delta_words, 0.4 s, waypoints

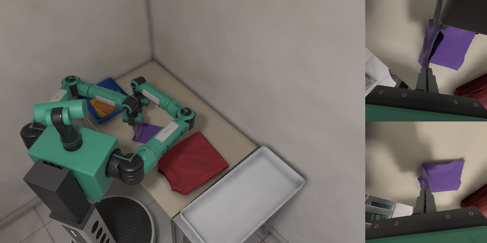R -261 1417 1162, -5 96 -29, 99 0 -16, 2. L -283 1421 1059, 0 100 -1, 99 0 -14, 2. Base. Camera 1543, 0 79 61, 100 0 0

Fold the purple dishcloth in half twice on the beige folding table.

R right 21 down 6 near 5 close 2 L right 23 down 6 near 6 close 1 B500500500
